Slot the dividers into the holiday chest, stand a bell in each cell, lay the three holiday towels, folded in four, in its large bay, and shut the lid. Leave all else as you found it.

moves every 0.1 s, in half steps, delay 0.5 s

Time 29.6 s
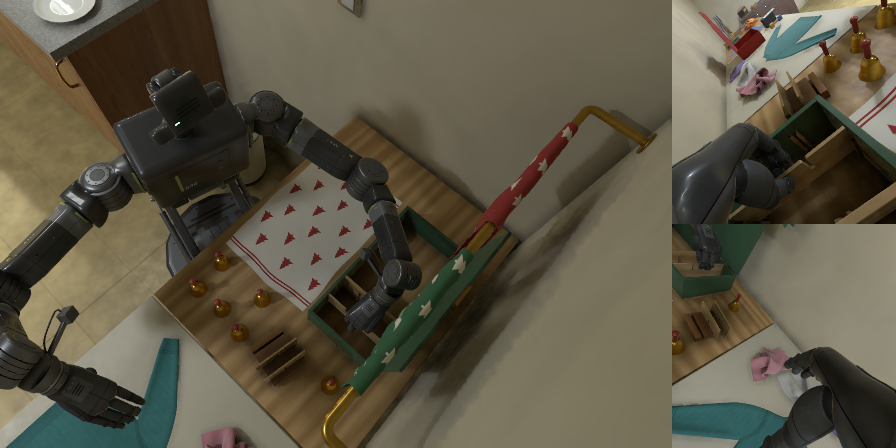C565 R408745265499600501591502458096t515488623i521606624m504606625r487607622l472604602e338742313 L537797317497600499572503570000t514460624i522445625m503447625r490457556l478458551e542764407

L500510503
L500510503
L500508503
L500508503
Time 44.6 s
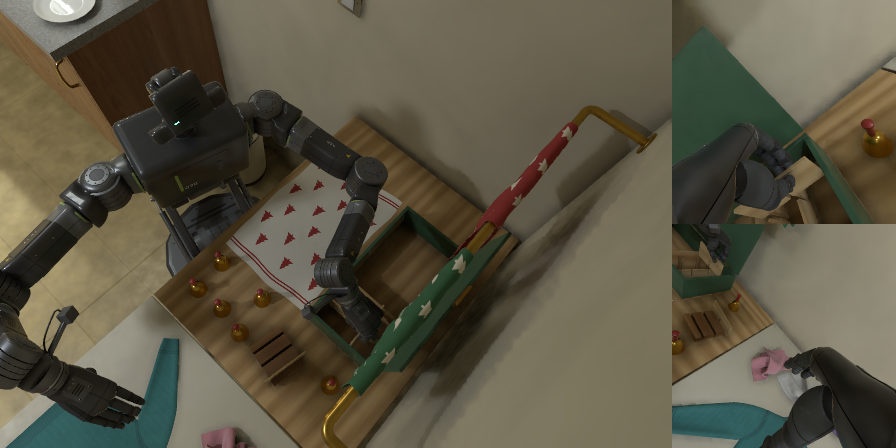C565 R408745265499600501591502458096t515488623i521606624m504606625r487607622l472604602e338742313 L540785307508600494428510569000t515459623i523444625m506445625r490458556l478458551e540755402

L503500500
L503504500
L501506501
L500508503
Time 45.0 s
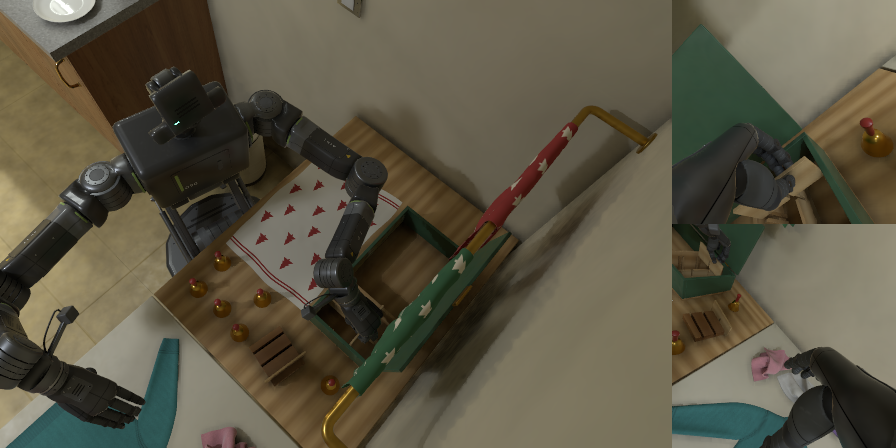C565 R408745265499600501591501458096t515488623i521606624m504606625r487607622l472604602e338742313 L540785307508599494428510569000t515459623i523444625m506445625r490458556l478458551e540755402

L500508503
L500506503
L500506503
L501508504
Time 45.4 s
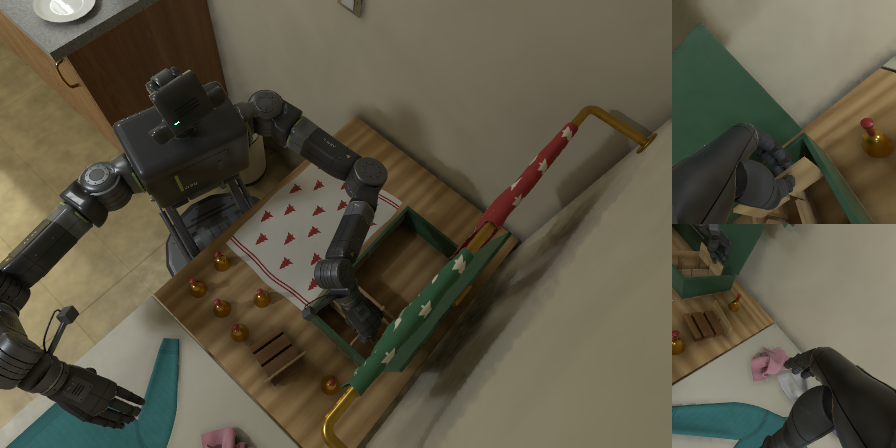C565 R407745265499600501591502458096t515488623i521606624m504606625r487607622l472604602e338742313 L540786306508599494428510569000t515459623i523444625m506445625r490457556l478458551e540756402

L500510503
L500510503
L500510503e501498501
L500508503
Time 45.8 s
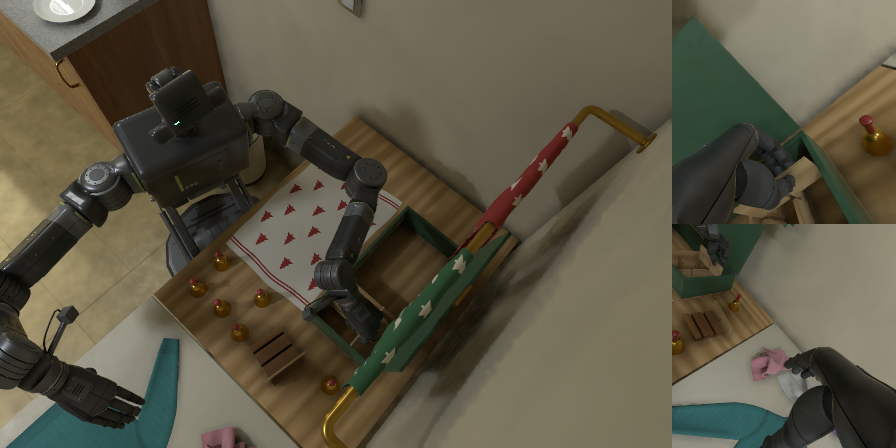C565 R408745265499600501591502458096t515488623i521606624m504606625r487607622l472604602e338742313 L540788306508599494428510569000t515459623i523444625m506445625r490457556l478458551e540757403

L500508503
L500508503
L500510503
L500510503
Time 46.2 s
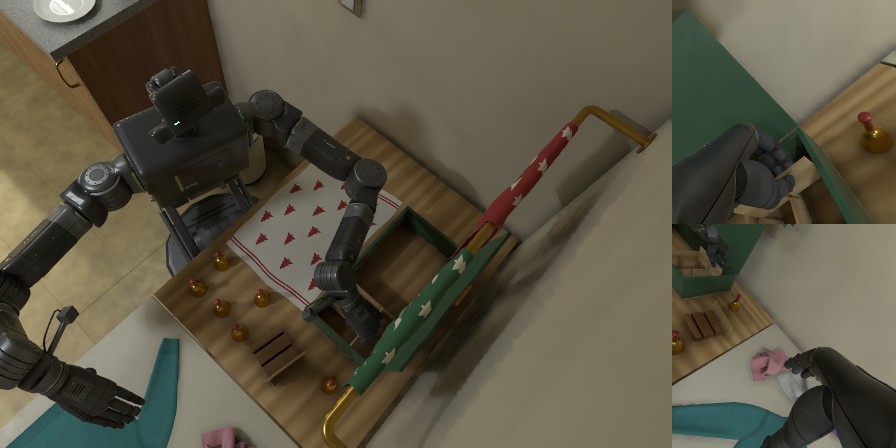C565 R407745265499600501591502458096t515488623i521606624m504606625r487607622l472604602e338742313 L540791306508600494428510569000t515459623i523444625m506445625r490457556l478458551e540758403

L500510503
L501510501
L501510501
L501510501
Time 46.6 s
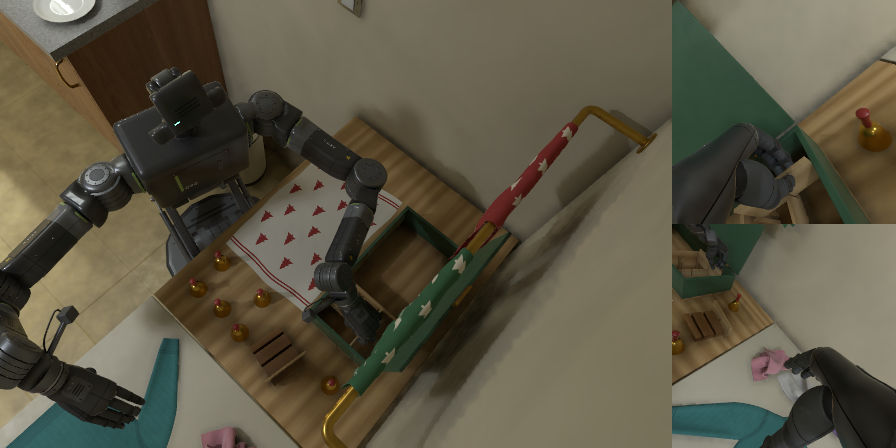C565 R407745265499600501591501458096t515488623i521606624m504606625r487607622l472604602e338742313 L540793306508599494428510569000t515459623i523444625m506445625r490457556l478458551e540758403

L500510503
L500510503
L500510500
L500510500
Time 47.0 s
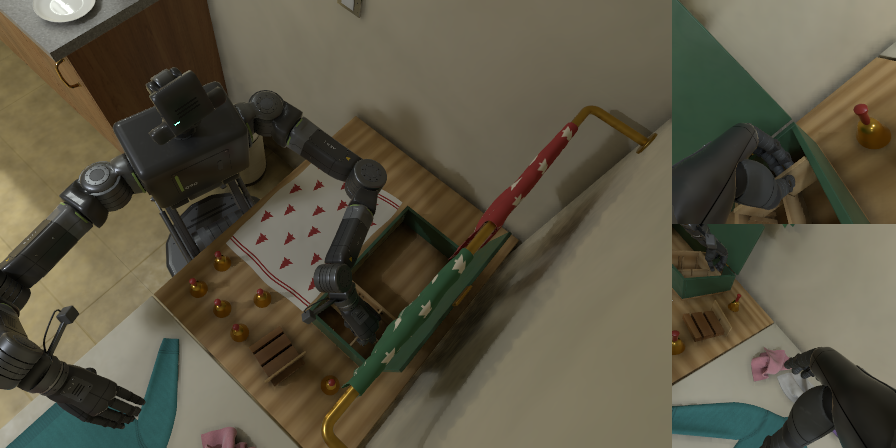C565 R407745265499600501591501458096t515488623i521606624m504606625r487607622l472604602e338742313 L540795306508599494428510569000t515459623i523444625m506445625r490457556l478458551e540760403

L500510503
L500510503
L499508501
L500508503
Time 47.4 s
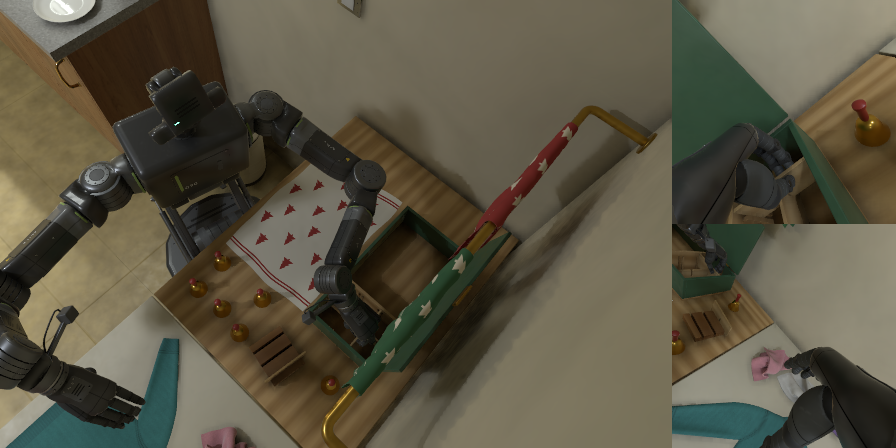C565 R407745265499600501591502458096t515488623i521606624m504606625r487607622l472604602e338742313 L540798306508600494428510569000t515459623i523444625m506445625r490457556l478458551e540761403

L500508503
L501508501
L501506501
L501504501
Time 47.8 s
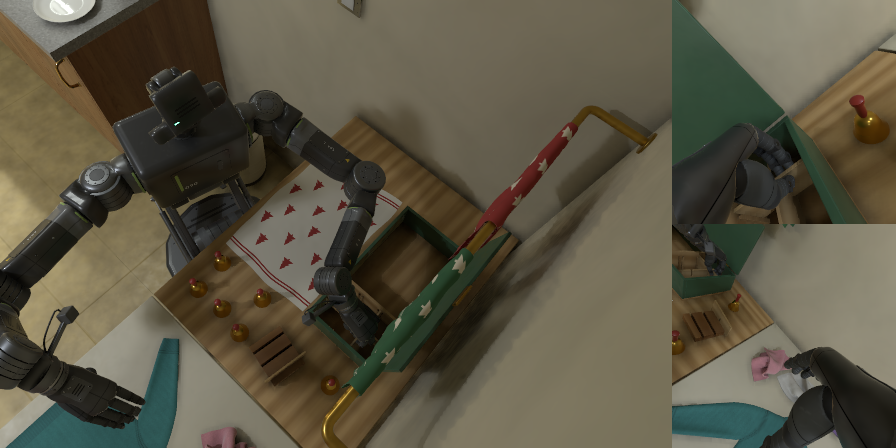C565 R408745265499600501591502458096t515488623i521606624m504606625r487607622l472604602e338742313 L540800306508600494428510569000t515459623i523444625m506445625r490457556l478458551e540762404

L501506501
L500506503
L503506503
L501498501
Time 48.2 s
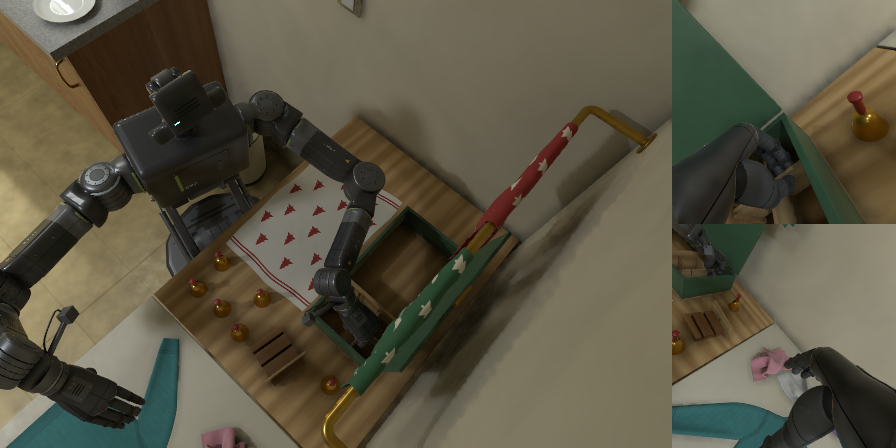C565 R407745265499600501591502458096t515488623i521606624m504606625r487607622l472604602e338742313 L540802306508600494428510569000t515459623i523444625m506445625r490457556l478458551e540763404

hold
hold
hold
hold
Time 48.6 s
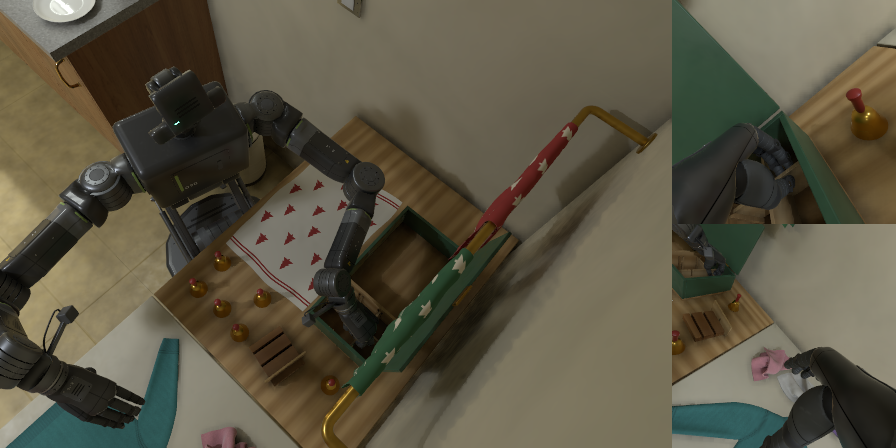C565 R407745265499600501591501458096t515488623i521606624m504606625r487607622l472604602e338742313 L540803306508599494428510569000t515459623i523444625m506445625r490457556l478458551e540764404

hold
Lt501488495i500505498m500506497
Lt500497499i500501499m500501499
Lt500501500i500499500m500499500
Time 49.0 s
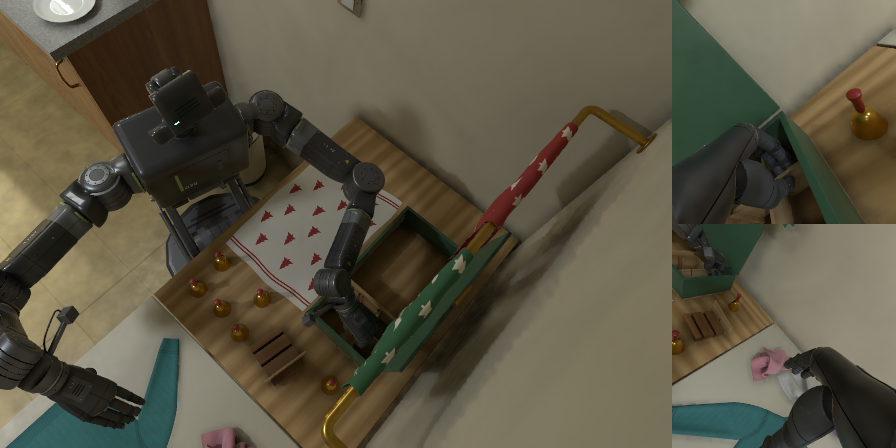C565 R407745265499600501591501458096t515488623i521606624m504606625r487607622l472604602e338742313 L540803306508599494428510569001t515460623i523444625m506445625r490457556l478458551e539764404

Lt500501500i499498500m500498500
Lt500502500i500498500m500498500
Lt500502500i500497500m500497500
Lt500504500i500497500m500496500
Lt500503500
Lt500503500r500502502l500501501
Lt500503500i501499500m500498500r501503504l501502505
Li501499501r500502506l500502504
Lt501502501i501499501l501502504
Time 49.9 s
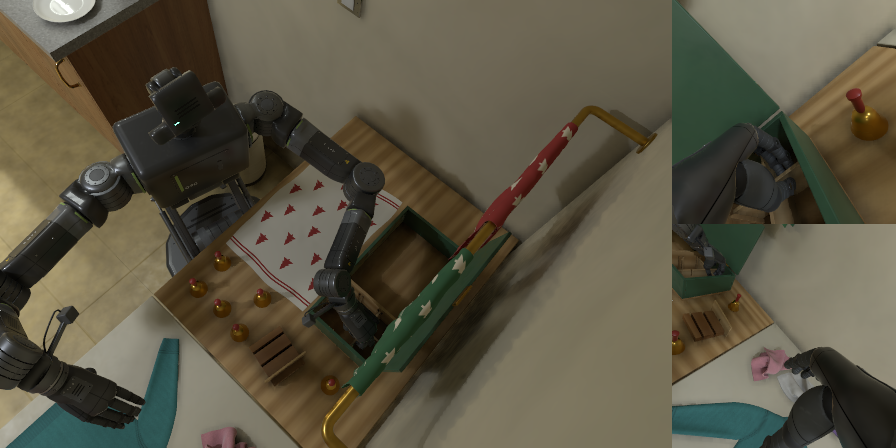C565 R407745265499600501591502458096t515488623i521606624m504606625r487607622l472604602e338742313 L540803306508599494428510569007t515463624i523441625m506442625r490457556l478458551e539764404

Lr500500502l500501504
Lr500500502l501500504
Lr500500502
Li500499500r500500502
